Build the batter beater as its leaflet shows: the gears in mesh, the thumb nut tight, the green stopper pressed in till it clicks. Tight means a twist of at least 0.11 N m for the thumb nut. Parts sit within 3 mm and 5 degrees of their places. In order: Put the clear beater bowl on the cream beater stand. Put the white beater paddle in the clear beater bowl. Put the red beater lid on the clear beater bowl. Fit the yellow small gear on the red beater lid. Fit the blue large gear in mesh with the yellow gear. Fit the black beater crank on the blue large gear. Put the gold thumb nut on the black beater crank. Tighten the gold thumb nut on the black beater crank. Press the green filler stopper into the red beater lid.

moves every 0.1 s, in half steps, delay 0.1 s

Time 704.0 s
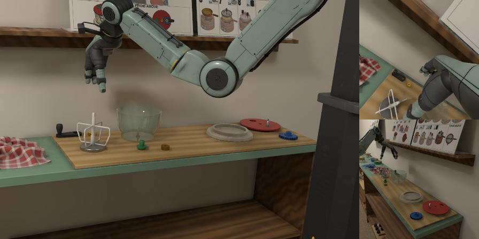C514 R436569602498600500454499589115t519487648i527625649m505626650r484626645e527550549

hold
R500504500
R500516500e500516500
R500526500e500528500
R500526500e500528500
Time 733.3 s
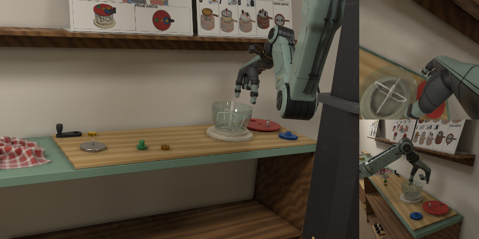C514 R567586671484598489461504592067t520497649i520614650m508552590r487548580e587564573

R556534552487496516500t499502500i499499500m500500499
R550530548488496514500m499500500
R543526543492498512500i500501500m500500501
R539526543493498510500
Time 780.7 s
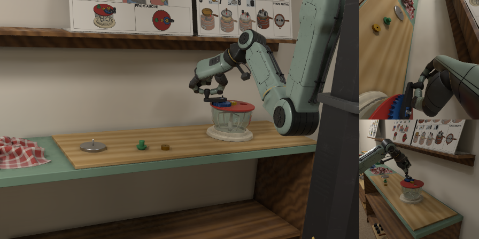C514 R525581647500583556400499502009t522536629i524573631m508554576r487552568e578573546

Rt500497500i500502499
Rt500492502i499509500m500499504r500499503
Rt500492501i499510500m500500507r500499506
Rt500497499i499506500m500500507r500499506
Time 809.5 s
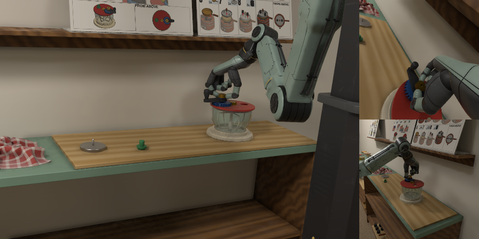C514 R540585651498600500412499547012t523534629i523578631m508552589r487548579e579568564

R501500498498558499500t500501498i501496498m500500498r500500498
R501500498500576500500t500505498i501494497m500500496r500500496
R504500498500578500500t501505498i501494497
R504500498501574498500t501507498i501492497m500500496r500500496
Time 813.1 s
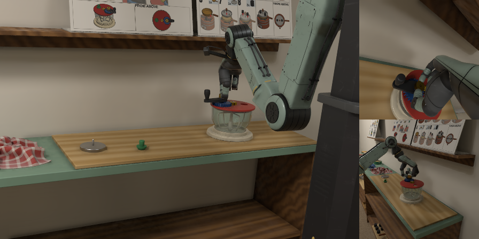C514 R542584652498600502516498599010t522535629i524576630m508553578r487550571e572571553

R500502500498564499500t500503499i500496499m500500499r500500499
R500500500498534499500t500501500i501500500m500500501r500499502
Rt500499500
Ri500501500
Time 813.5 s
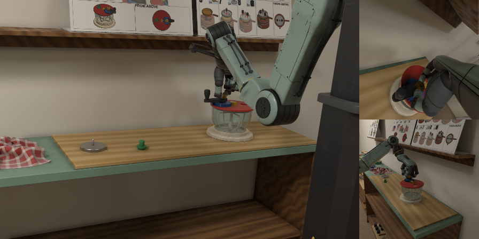C514 R542584652499600502550498586011t522535629i524576631m508553577r487550569e568569557

Rt500499500m500500501
Rt500498500i500501500
Rt500494501i500505499
Rt500494501i499506499m500499505r500500504
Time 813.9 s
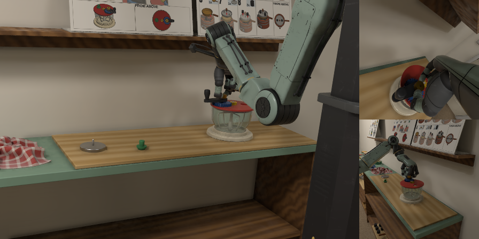C514 R542584652499600502550499586014t522533629i524578631m508553579r487549571e568569557

Rt500498500i499504500m500500507r500499506
R500500500500486500500t500501499m500500507r500499506
R499500502500452500500t500502499m500500505r500500504
R498500503500428500500m500500504r500500503
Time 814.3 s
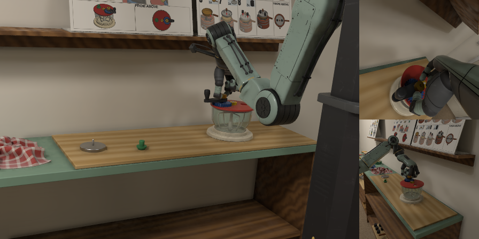C514 R542585652499600502547499588020t522529629i523583631m508553585r487548577e568570556

R501500503500422500500
R501500503502424501500
R501500503502426501500
R499500504502426501500
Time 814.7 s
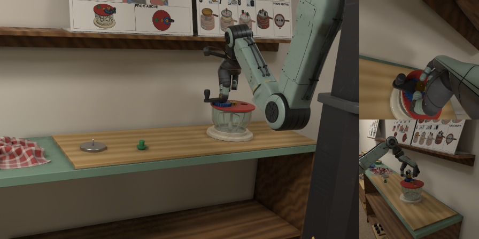C514 R541585652499600501486499599019t522529629i523583631m508553589r487548580e576572552

R499500504501424503500
R499500502499424502500t500502500i500498500
R500498500499422502500t500505500i500495500
R499498502499418502500i500495500
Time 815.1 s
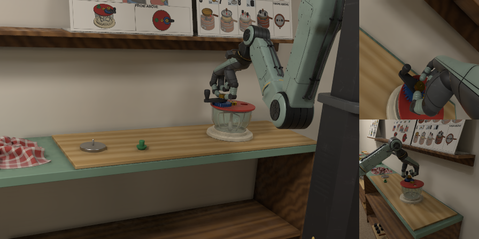C514 R540585652499600500434499575018t522531629i523582631m508553589r487548580e578570559

R499498502499436502500i501495500
Rt500499499i500499499
R500498500499512502500t500501498i500498498m500500497r500501497
R501500498500550500500t501504498i501496497m500499496r500500496
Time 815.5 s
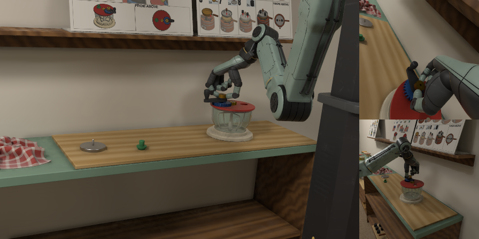C514 R540585652498600500412499547013t522533629i523578631m508553589r487548580e579568565

R501500498500574500500i501495498m500500496
R501498498500578500500t501506499i501494499m500500496r500500497
R501500498501578498500m500500496r500500497
R501500498503576499500t501507498i501494498m500500496r500500497
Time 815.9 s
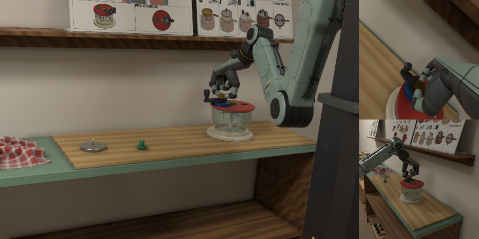C514 R540585652498600499443499582011t522534628i524576629m508553584r487548575e578571556

R499500497503574499500i501493498m500500496r500501497
R499502497501574498500t500507498m500500496r500501497
R498502499501576498500m500500497r500501497
R498502499500578500500m500501497r500501497
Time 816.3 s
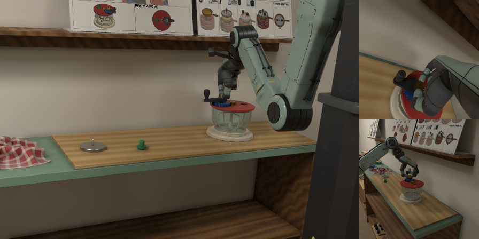C514 R541585652498600502503498600010t522535628i524576630m508553578r487549571e573571552

R499502497498578499500
R500500500499562497500t501503499i501496499m500501500r499500500
R500500500499530497500t501500500i500499500m500499502r500499502
R500500500498490499500t500499500i500501500
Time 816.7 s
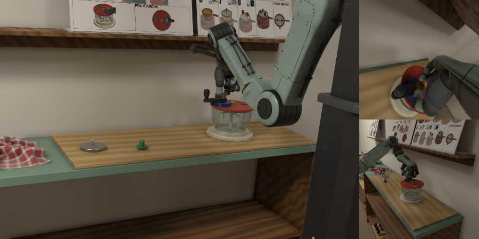C514 R542585652499600503550498587011t522535629i524576631m508554576r486550569e567569557

R502502501498450499500
R502502501500428500500t500499500i500501500
R502500501500424500500t500498500
R501498503500424500500t500494501i500504499
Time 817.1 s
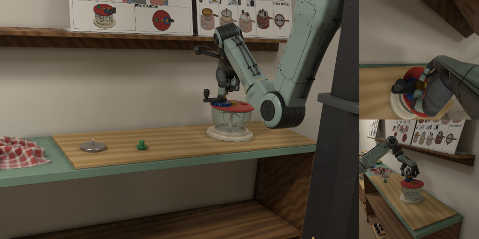C514 R542585652499600502521499598013t522534629i524578631m508552578r487549570e572571553

R499500502501426503500t500496500i499504499
R499500502501426503500
R499498504500424500500t500501499m500500505r500499504
R499498504499424502500t500503500i500498501m499500512r500499510
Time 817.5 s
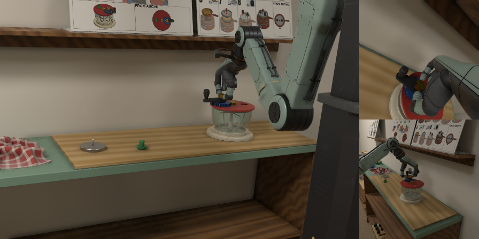C514 R541585652499600501458499591019t522529629i523583630m508552578r487549570e577571554

R498500503499422502500t500505500i500496501
R499500502499418502500i500495500
R499498502499436502500t500503500i500495500
Ri500499500
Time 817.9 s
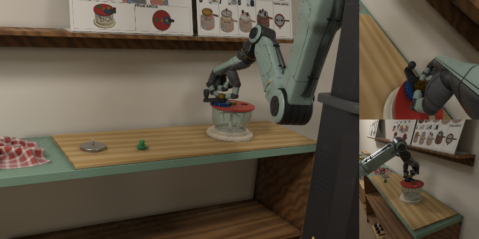C514 R540585652499600500415499553013t522534629i523579631m507552590r487548580e579568564

R501500498499512502500
R502500497500550500500t501500499i501497498m500500499r500500499
R501500498500574500500t501502498i501493497m501500496r500500496
R501498498500580500500t501505498i501492497
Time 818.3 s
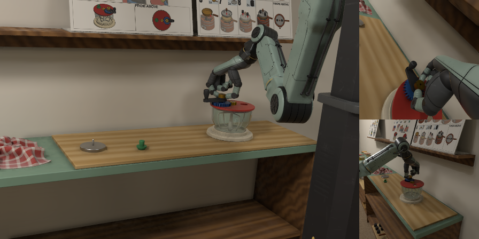C514 R540585652498600499426499567012t522534629i524578630m508552589r487548579e578570558

R501498498503578499500m500500496r500500496
R500498500503576499500t501507498i501493498m500500496r500500497
R501498498501574498500m500500496r500500497
R499500497501574498500m500500496r500500497
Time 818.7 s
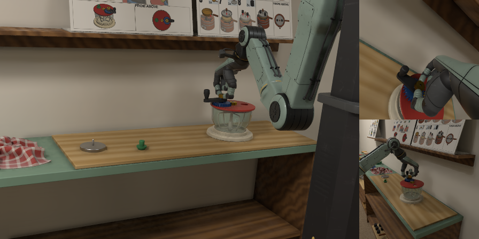C514 R541585652498600501469499595011t522534628i524576630m508552584r487548575e576572552

R499500497501576498500m500500496r500501497
R499500497500576500500m500500496r500501497
R498500499500578500500
R498500499501562498500t501503499i501496499m500500499
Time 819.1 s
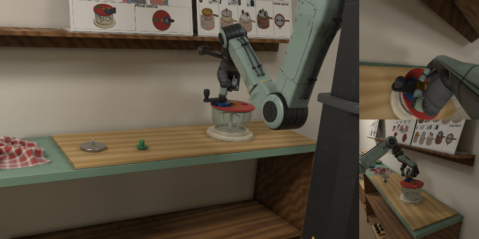C514 R542585652498600502532499595010t522535629i524576630m508553578r487549570e570570555

R500500500499530497500t500499500i500499500m500500502r500499502
R501498498498508499500i500501500
Rt500499500r500500501
R500500500t500499500i500501500
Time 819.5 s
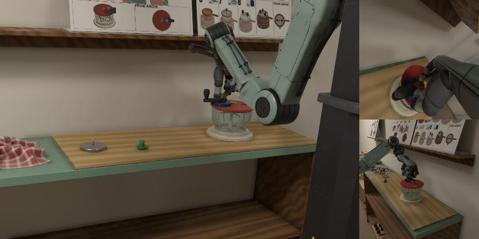C514 R542585652499600502551498586012t522534629i523577631m508552579r487548572e567569557

Rt500499500
Rt500495500i499505499m500500501r500500501
Ri499506499m500500505r500499504
Rt500498500m500500507r500499506
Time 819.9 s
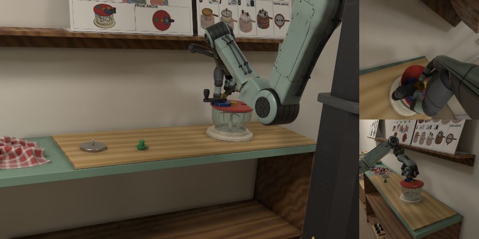C514 R542585652499600502551498586017t522530629i523581630m508552580r487549572e567569557

R500500500500482500500i500501500m500500507r500500505
R500500500500450500500r500500504
R502500501500428500500m500500503
R502498501500422500500r500500501
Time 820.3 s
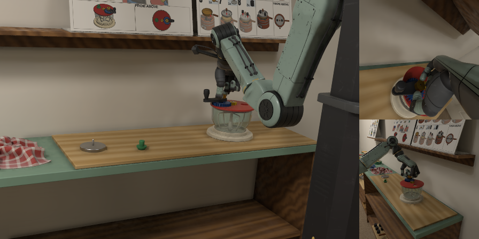C514 R541585652499600501521499598019t522529629i523583630m508552589r487548579e572571553

R501498503499424502500
R501500503501426503500
R501500503501426503500
R499500502502424501500
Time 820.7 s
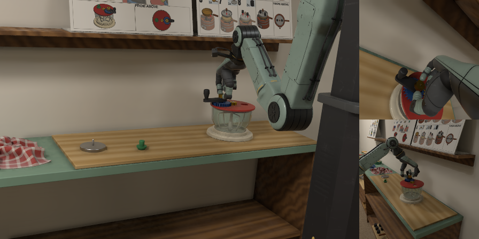C514 R541585652499600500465499594019t522529629i523583630m508552590r487548579e577571553

R499498504502424501500t500502500i500499501
R501500503499424502500t500505500i500495501
R499500502497422501500
R497500501499432502500i501494500
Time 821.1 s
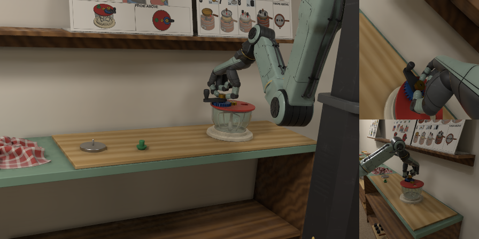C514 R540585652499600500419499559013t522533629i523579631m508552590r487548579e579569562

R499498502499464502500t500502500
R500498500499504502500t500497500i500498499
R501500498499546502500t500500499i500497498m500500499r500501499
R502500497500572500500t501504498i501494497m500499496r500500497
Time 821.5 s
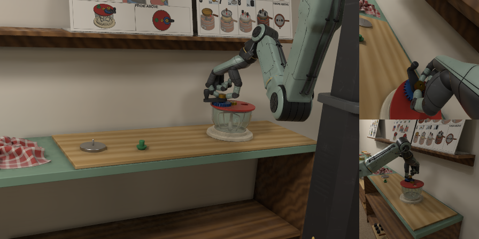C514 R540585652498600499415499553013t522533629i523577631m508552590r487548579e579568565

R504500498500578500500t500506498i501493497r500500496
R503500499500576500500m500500496
R501500498501576498500t500506498i501492497m500500496r500500497
R501500498501576498500m500500496r500500497
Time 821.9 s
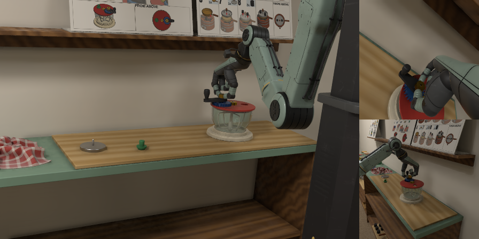C514 R541585652498600500464500593010t522534628i524576630m508552584r487548575e577571553

R502500497501574498500m500500496r500500497
R499500497501574498500m500500496r500501497
R499500497501576498500m500500496r500501497
R499500497501578498500
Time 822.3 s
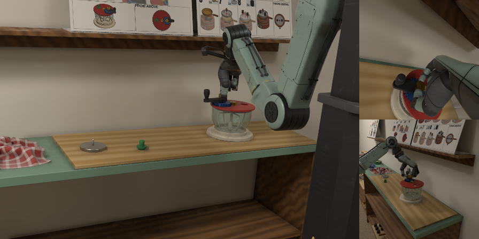C514 R541585652499600501521499598010t522535629i524576630m508552578r487549570e572571553

R499500497500570500500t501504498i501495498m500501499
R500500500500540500500t500501500i500499500m500500501r500500501
R500500500498502499500t500499500i500501500m500500502
R500500500498460499500
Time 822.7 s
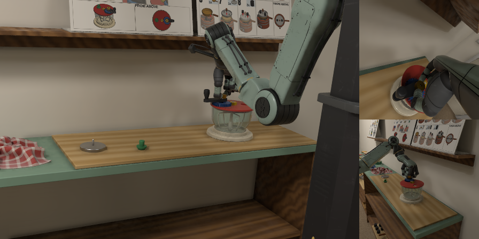C514 R542585652499600502549499587011t522534629i523577631m508552578r487549570e568569557

R501500503500432500500t500498500
R501500503500422500500i500500499
R501500503500422500500t500496501i500503500
R501500503501424503500t499494501i499506500m500500504r500499504
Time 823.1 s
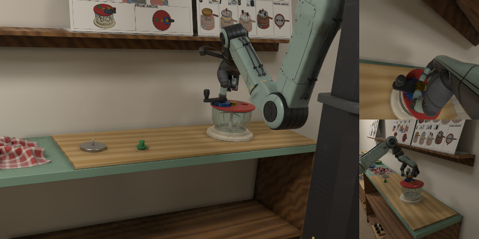C514 R541585652500600501504499600014t522532629i523578630m508552579r487549571e573571553

R501500503501424503500t500497500m500500507r500499506
R501498503501424503500t500500499i500502500m500500507r500499506
R501498503501424503500i500499500m500501506r500500505
R499498502501424503500t500505500i500495500
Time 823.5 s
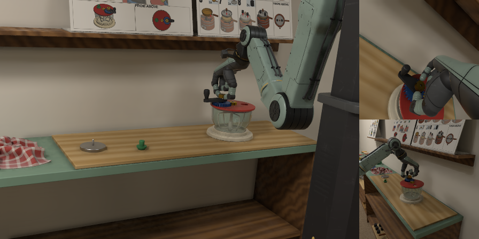C514 R540585652499600500443499582019t522529629i523583631m508552587r487548578e578571556

R499498502499422502500t500505500i500495500
R499498502499426502500i501495500
R501498503501454503500i500496500
R501498503500490500500t500497500i500499500
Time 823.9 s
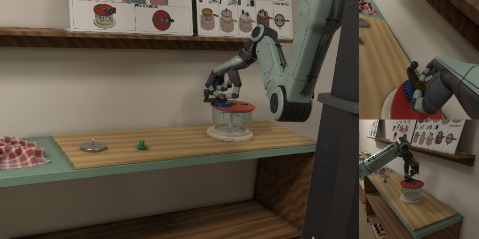C514 R540585652498600499411499546012t522533629i523577631m508553589r487548579e579568565

R500498500500532500500t500500499i500498499m500500499r500500499
R501498498500566500500t501503498i501495497m500500496r500500497
R502500497500578500500t501506498i501493497r500500496
R502500497502578501500m500500496r500500496
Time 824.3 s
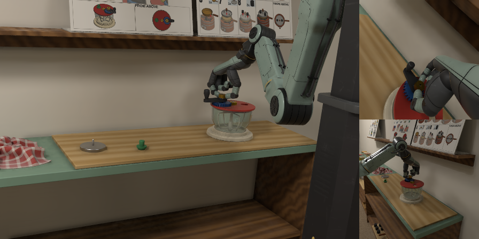C514 R540585652499600499430500572012t522534628i524576630m508553586r487548577e578569560

R501500498503576499500t500506498i501492497m500500496r500500497
R501500498501574498500m500500496r500500497
R499500497501574498500m500500496r500500497
R498500499501576498500m500500496r500501497
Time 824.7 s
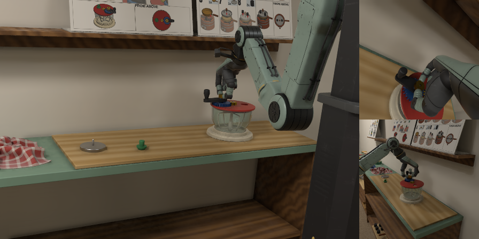C514 R541585652498600500487499599011t522535628i524576630m508553581r487548572e575572552

R498500499501576498500i501492498m500500497r500501497
R498500499501578498500m500501497r500501497
R499500497501576498500t501504498i501494498
R499500497501552498500t500502499i500498499m500500501r500500501
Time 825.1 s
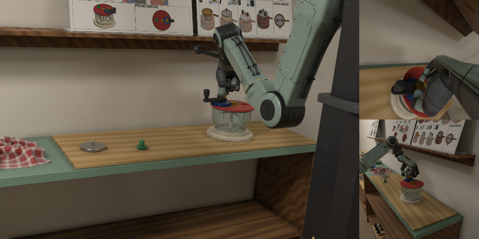C514 R542585652499600502537499593011t522535628i523576631m508554577r487550569e571571554

Rt500499500i500500499m500499502
R500502500498504499500i500500499
Rt500499500i500500499
Rt500499500i500501500
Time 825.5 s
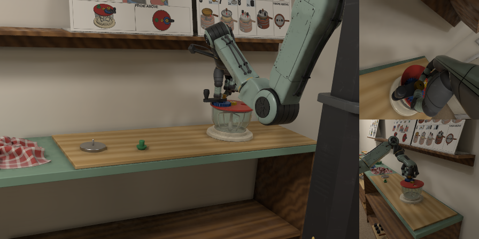C514 R542585652500600502552498586012t522534629i523578630m508553579r487550570e567569557

R500500500t500497500i500503500
Rt500495500i499505500
hold
Rt500499500m500500504r500499504
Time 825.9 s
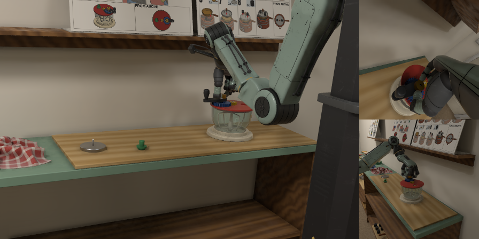C514 R542585652500600502552498586019t522529629i523582630m508553579r487550570e567569557

R500500500500496500500m500500507r500499506
R499500502500470500500m500500507r500499507
R501500503501440503500m500500506r500500505
R502498501501426503500
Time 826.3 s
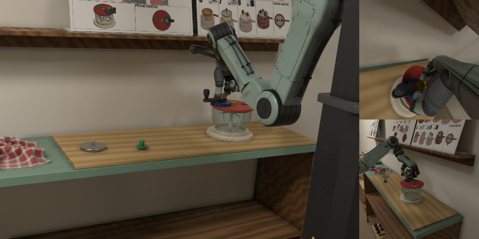C514 R541585652499600501531499595019t522529629i523583630m508552587r487548578e570570554

R502498501502424501500m500500502
R501498503502424501500m500500501r500500501
R499500504501426503500
R499500504501426503500
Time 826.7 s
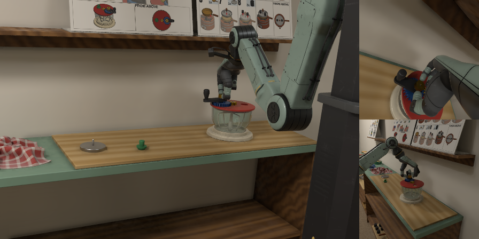C514 R541585652499600501481499598019t522529628i523583630m508552589r487548579e575572552

R501498503502426501500
R499498502500426500500t500501500i500499500
R499500502499424502500t500504500i500496500
R499500502499420502500t500505500i500495500
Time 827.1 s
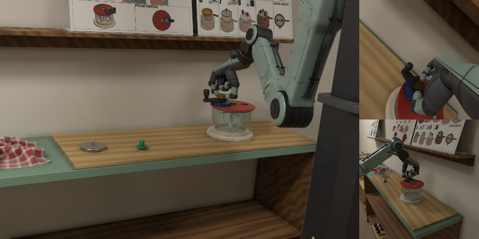C514 R540585652498600500426499568017t522531629i523581630m508552589r487548580e578570559

R499498502499424502500i500495500
R501498503499454502500i500496500
R502498501499490502500t500498500i500499500
R501500498500534500500t501501498i501497498m500500498r500500498
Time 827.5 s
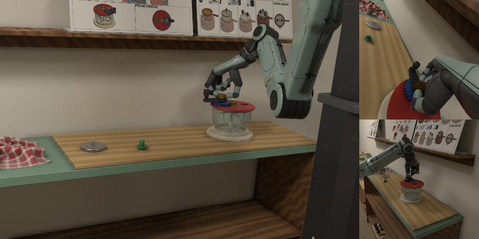C514 R540585652498600499408498539013t522533629i523577631m508552589r487548580e579567567

R501500498500568500500t501505498i501495497m500500496r500500496
R501498496500580500500i501495497
R501498496500578500500t501506498i501493498m500500496r500500496
R499498497500576500500m500500496r500500497
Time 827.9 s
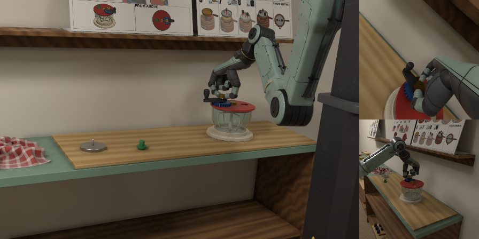C514 R540585652498600499441499581011t522535628i524576630m508553585r487549575e578571556

R499498497501574498500t500506498m500500496r500500497
R499498497501574498500m500500496r500501497
R499500497501574498500i501493497m500500496r500501497
R498500499501574498500
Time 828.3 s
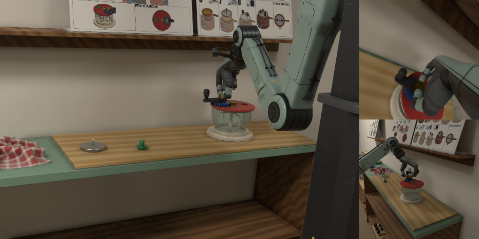C514 R541585652498600500486499599010t522535628i524576630m508553580r487549571e576572552

R498500499501576498500m500501497r500501497
R498500496500578500500
R498500496500570500500t501504499i501495499r500500499
R498500499499542497500t500501500i500499500m500499501r500499501
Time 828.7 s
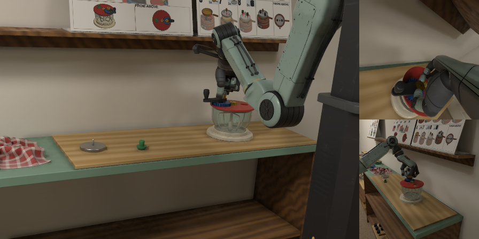C514 R542585652498600502547499588011t522535628i524577630m508554576r487550568e568570556

R499500502499504497500t500499500i500501500m500499502r500499502
R499500502498462499500
R502500501500432500500t500499500
R503500502500422500500t500498500i500501500
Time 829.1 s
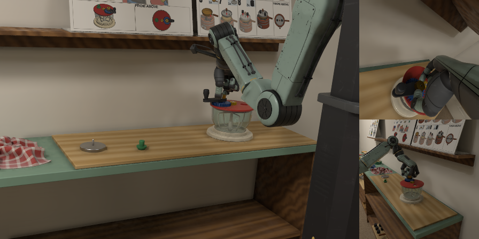C514 R541585652499600501527499596012t522534629i523578631m508553578r487549570e571571554

R502500501500422500500t500495501i500504500
R501500503502424501500t500495500i499504499
R501500503501426503500t500498500m500500502r500500502
R501500503501426503500m500499506r500499505
